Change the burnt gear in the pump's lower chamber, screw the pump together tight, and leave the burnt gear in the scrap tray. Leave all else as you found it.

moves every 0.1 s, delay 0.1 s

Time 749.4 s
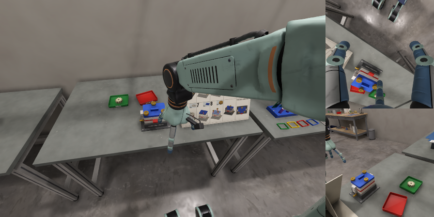C545 R510609330500600501404500473142t500418647i571541647m429541647e547511259

hold
B504501500
B514505500
B527510500
B539515500
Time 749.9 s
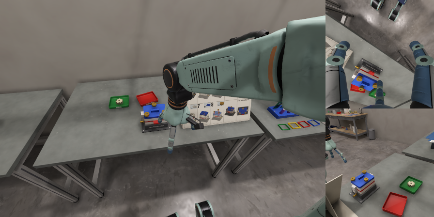C545 R510609330499600501404500473142t500418647i571541647m429541647e547511259

B549518500
B554520500
B555520500
B553520501
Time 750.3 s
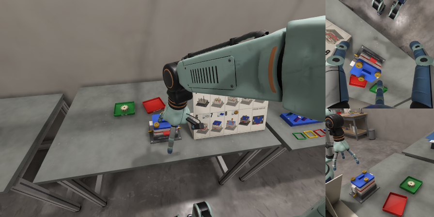C545 R510609330500600501404500473142t500418647i571541647m429541647e549511256

B547518501
B539514500
B527510500
B515505500
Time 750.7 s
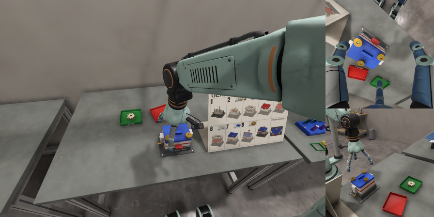C545 R511609330500600500404500473142t500418647i571541647m429541647e549511257

hold
hold
hold
hold
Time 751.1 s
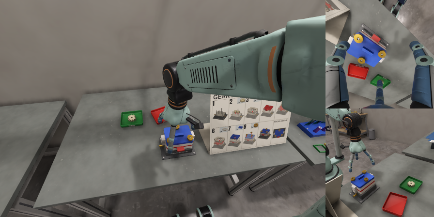C545 R510609330500600501404500473142t500418647i571541647m429541647e547511259

hold
hold
hold
R500494501500509500500t500512500i490494500m510494500
R500489503500521500500
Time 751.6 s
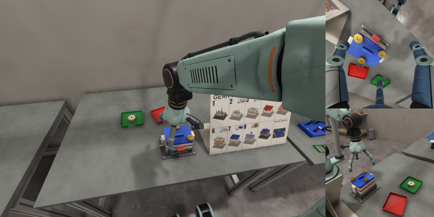C545 R510609330500600501404500473142t500418647i571541647m429541647e547511259

R501490504500535500500t500511499i491495499m509495499
R502493505500547500500t500507499i491495499m509495499
R502495506500552500500t500506500i490495500m510495500
R502497506499553500500t500505500i490494500m510494500
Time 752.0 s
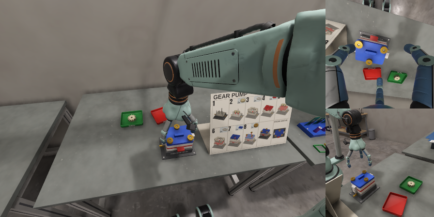C545 R511605331500600501403500523119t500432646i559534647m441534647e547511259

R501499506499554500500t500506500i489494500m511494500
R501500506500553500500t500507500i490494500m510494500
R502500506500554500500t500508500i490494500m510494500
R502500505500553500500t500508500i490494500m510494500
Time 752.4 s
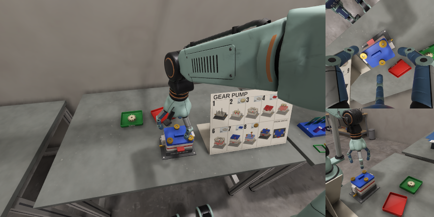C545 R511604334500600500450500587095t500440646i546527647m454527647e546511260

R501501506500552499500t500509500i490494500m510494500
R501501506500552499500t500509500i490494500m510494500
R502501506500553500500t500510500i490494500m510494500
R502501505500554500500t500512500i489494500m511494500
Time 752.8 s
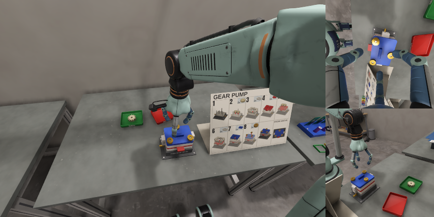C545 R512604337500600500528500596070t500451647i534520647m466520647e545512262

R502501505500553500500t500512500i491495500m509495500
R501501506501553499500t500512500i495497500m505497500
R501501506500553499500t500512500i497498500m503498500
R501502506500552500500t500504499i494497498m506497498
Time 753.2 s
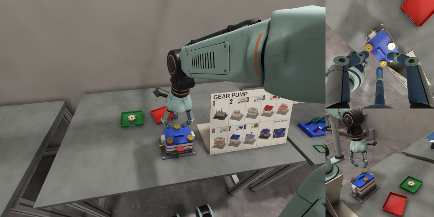C545 R513605339500600500590500544044t500465647i524514647m476514647e545512264

R502503506500553500500t500514495i479488490m521488490
R502503506500554499500t500504499i495497498m505497498
R502505506500553499500t500516495i485491492m515491492
R501507505501550500500t500497503i511506505m489507505
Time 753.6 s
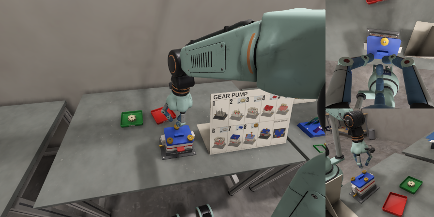C545 R513606342500600500594500465015t500478644i511506641m489506641e544513267

R501509504501539500500i511506505m489506505
R501510502500526499500
R500507501500513500500
R500503500500504500500
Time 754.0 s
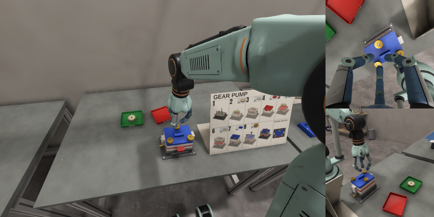C545 R514610344500600500558500418031t500475646i520511646m480511646e543514269

hold
R500500500
hold
hold
R501504503
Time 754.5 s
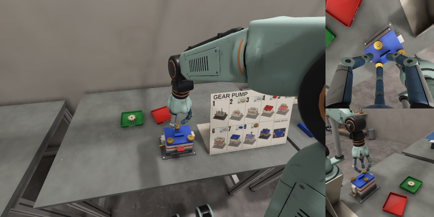C545 R514610344500600500555500416034t500475647i522512647m478512647e543514269

R502510506500501500500
R502517510500502500500
R503521513500502500500
R503522510
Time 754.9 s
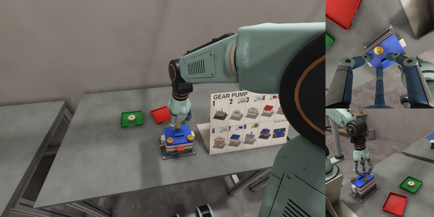C545 R515616347500600500553500415034t500475647i522512647m478512647e542515273

R501521506
R500515502501501500500
R500511500
R500505500
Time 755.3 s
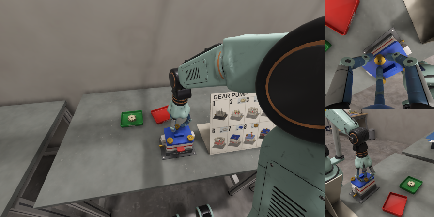C545 R515624349500600500552500415034t500475647i522512647m478512647e540517278

hold
R500500500
hold
Rt500505500i495498500m505498500
R500500500500499500500
Rt500505500i495497500m505497500
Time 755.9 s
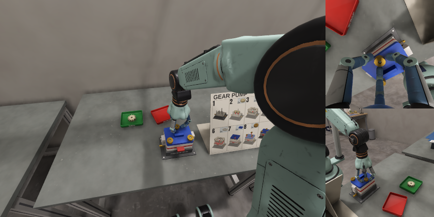C545 R515625349500600500552500415033t500476647i521512647m479512647e540518279

R500500500500498500500t500505500i495497500m505497500
R500500501500497500500t500505500i499499500m501499500
R500500501500496500500t500503499i495497498m505497498
R500500500500493500500t500509495i487492492m514492492
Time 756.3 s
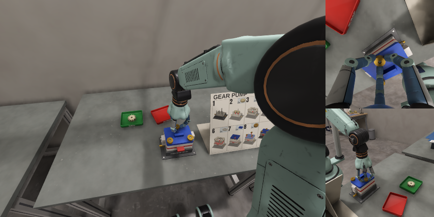C545 R515625349500600500555500416024t500481647i517511648m482510648e540518279

R500500500500485500500t500515492i479486487m522487487
R500500500500475500500t500518490i477485485m524487485
R500499500500461500500
R500499500500449500500i479486487
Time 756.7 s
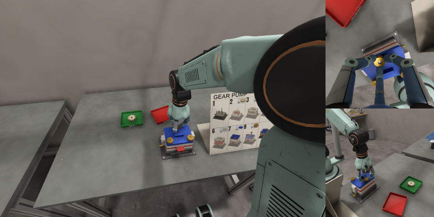C545 R515625349500600500573500431021t500482646i515510646m484509646e540518279

R500499500500445501500t500517491
R500499500500444501500i479485486
R500499500500442500500
R500499500500442500500
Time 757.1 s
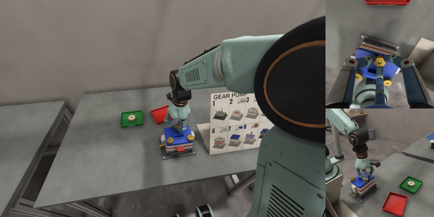C545 R515625349500600500600500505020t500482646i515510646m484509646e540518279

R500499500500443500500
R500499500500444501500
R500499500499442501500
R500499501500443500500
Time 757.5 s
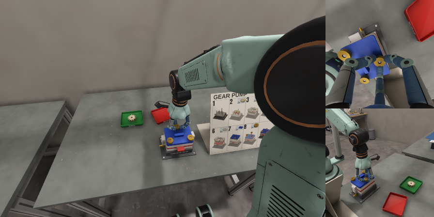C545 R515625349500600500560500580020t500482646i515510646m484509646e540518279

R500499501500443500500
R500499500500444500500i480485487
R501499500500443500500
R501499500500443500500
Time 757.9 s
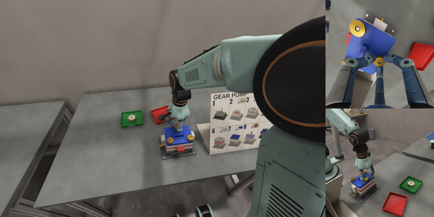C545 R515625349500600500478500598020t500482646i515509646m484509646e540518279

R500499500500443500500
R500499500499442500500
R500499500499443500500
R501499500500443501500
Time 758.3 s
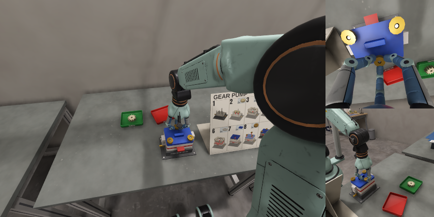C545 R515625349500600500411500546020t500482646i516509646m485510646e540518279

R501499500500443501500m521487487
R501499500500443500500
R500499500500443500500
R501499500500443500500
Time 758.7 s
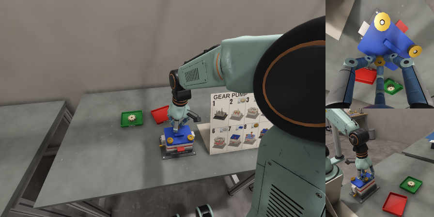C545 R515625349500600500408500462020t500482646i516509646m485510646e540518279

R501499501500444500500
R500499501500448501500
R501499501500466501500
hold
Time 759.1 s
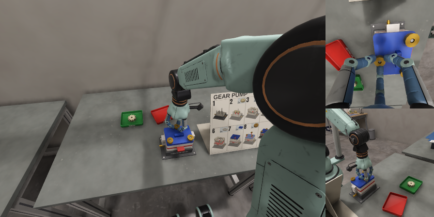C545 R515625349500600500466500406020t500482646i516509646m485510646e540518279

hold
hold
R500499501501502500500t500509496i489492494m511492494
R500499501501504500500t500499500i499500500m501500500
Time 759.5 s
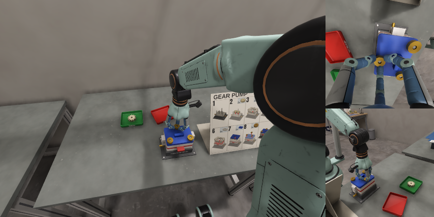C545 R515625349500600500476500403021t500482646i516510646m485510646e540518279

R500499501500508500500t500498500i502501500m498501500
R500500501500515500500t500496500i503502500m497502500
R500500500500531499500t500494500i505503499m495502499
R500500500500546499500t500495500m494501499
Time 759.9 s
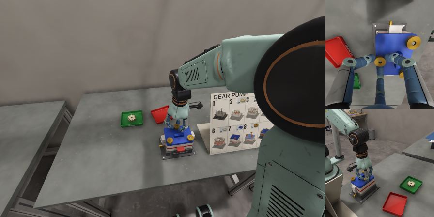C545 R515625349500600500459500409027t500479646i519511647m482512647e540518279

R500500500500554500500i503501500m496501500
R500500500500556500500m498500500
R500500500500555500500
R500500500500554500500
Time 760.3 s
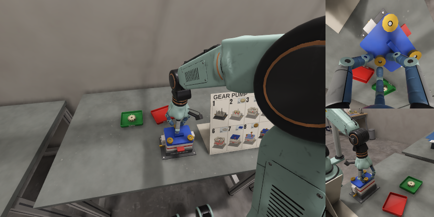C545 R515625349500600500406500467035t500475646i522513647m478513646e540518279

R500500500500554500500
R500500500500555499500
R500500500500555499500
R500500500500555500500
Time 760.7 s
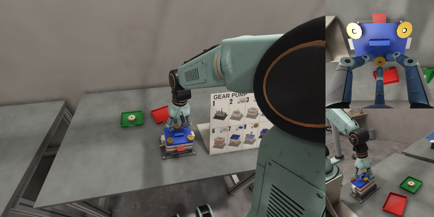C545 R515625350501600500412500547035t500475646i523513647m478513646e540518279

R500500500500554500500
R500500500500555500500
R500500500500554500500
R501500500500555500500
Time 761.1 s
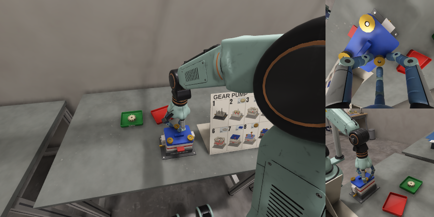C545 R515625349500600500475500597035t500475646i523513647m478513646e540518279

R500500500500555500500
R500500500500555500500
R500500500500555500500
R500500500500554499500
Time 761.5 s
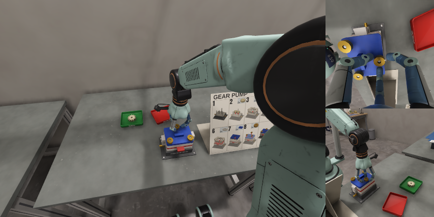C545 R515625350500600500555500583035t500475646i523513647m478513646e540518279

R500500500500555499500
R500500500500555500500
R500500499500554500500
R500500499500555499500
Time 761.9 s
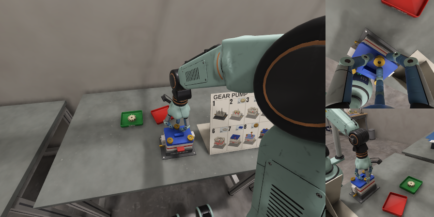C545 R515625349500600500599501514035t500475646i523513647m478513646e540518279

R500500500500554499500
R500500501501550500500
R500500500501531500500
R500500500500510500500
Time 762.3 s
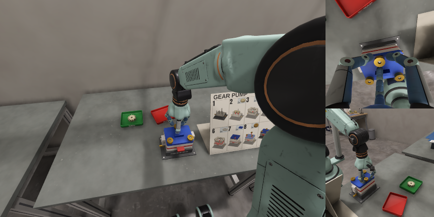C545 R515625349500600500581501442035t500475646i523513647m478513646e540518279

hold
R500500500
hold
hold
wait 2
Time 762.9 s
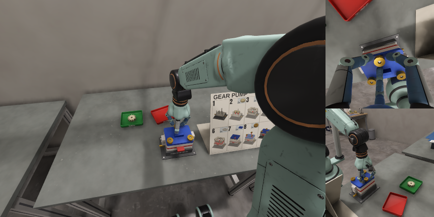C545 R515625349500600500579500439035t500475646i523513647m478513646e540518279

hold
Rt500504500i496498500m504498500
R500500500500499500500
R500500500500498500500t500504500i495498500
R500500500500498500500t500504500i495498500m504498500
R500500500500496500500t500504500i496497500m504498500
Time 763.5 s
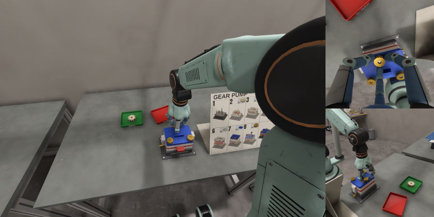C545 R515625349500600500581500441027t500479646i518511647m481511646e540518279

R500500500500492500500t500499500i496497500m504498500
R500500499500485500500t500503499i496497498m504498498
R500500500500475500500t500510495i488493493m512493493
R500500500500460500500t500517492i480488487m520490488
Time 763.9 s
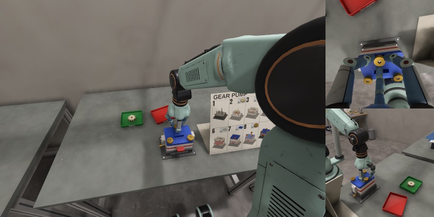C545 R515625349500600500590500456023t500479646i516510647m482509646e540517279

R500500500500449500500t500518491i478486485m522489487
R500499500500444500500i479486486m522491488
R500499500500442501500
R500499500500442501500
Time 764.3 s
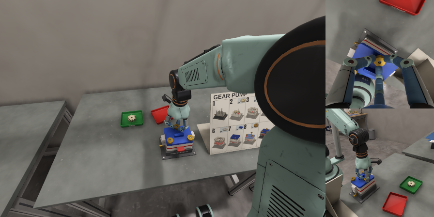C545 R515625349500600500595500532020t500482646i515510646m483507646e540518279

R500499500500442500500i479485486m522492488
R500499500500442500500
R500499500500443500500
R500499500500442500500
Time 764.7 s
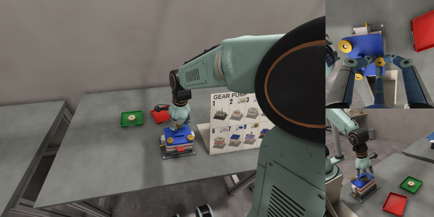C545 R515625349500600500535500594020t500482646i515510646m483508645e540517279

R500499500499443500500
R500499500499443500500
R500499500500443501500
R500499500500442501500
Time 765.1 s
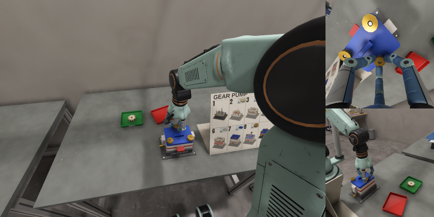C545 R515625349500600500451500587020t500482646i515510646m483508645e540518279

R500499500500441500500i480484486m523493488
R500499500500443500500
R500499500500442500500
R500499500500444500500
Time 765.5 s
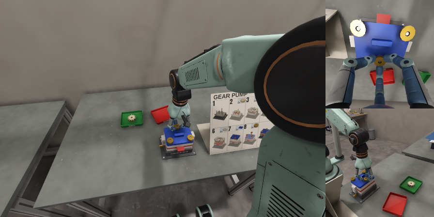C545 R515625349500600500401500517020t500482646i516509646m484509645e540518279

R500499499500443500500
R500499499500442500500
R501499500500442500500
R501499500500443501500
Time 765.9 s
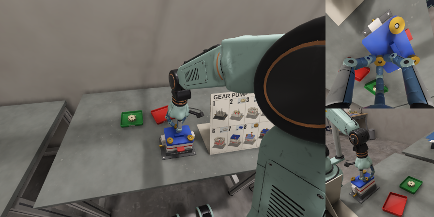C545 R515625349500600500424500435020t500482646i516509646m485509645e540518279

R501499500500446501500
R501499500500467500500
R501499500500489500500
Ri478486485m521491488
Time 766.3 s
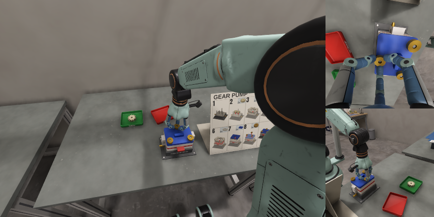C545 R515624349500600500477500403020t500482646i516509646m485509646e540518279

hold
Rt500512495i483489490m516493492
R501499500500502500500t500504498i494496497m506498497
R501499500500504500500t500499500i501500500m499501500
R501500500500509500500t500497500i503501500m498502500
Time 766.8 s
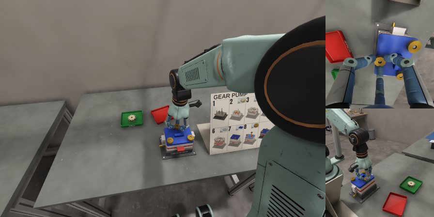C545 R515624349500600500476500403022t500481646i517509647m484510646e540518279

R501500500500516499500t500496500i504502500m497502500
R500500500500531499500
R500500500500546500500i502501500
R500500500500554500500t500499500i502501500m498500500
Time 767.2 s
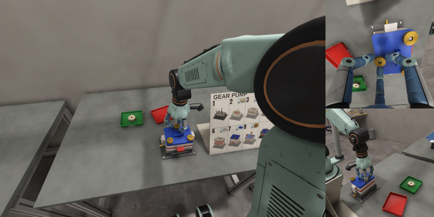C545 R515624349500600500443500418030t500477646i521511647m481512646e540518279

R500500500500555500500t500499500i501501500
R500500500500554499500t500498501m498501501
R500500500500553499500
R500500500500555500500
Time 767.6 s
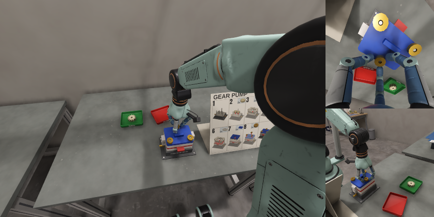C545 R515624349500600500401500487033t500475646i522512647m479512646e540518279

R500500500500555500500m499500500
R500500500500554500500
R500500500500554500500
R500500500500555500500
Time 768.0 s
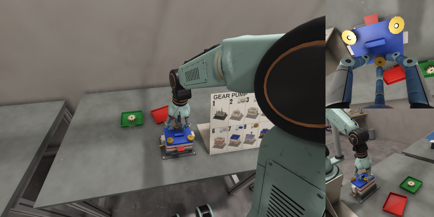C545 R515624349500600500424500565034t500475647i522512647m478512647e540518279

R500500500500553499500
R500500500500554499500
R500500500500555500500
R500500500500553500500
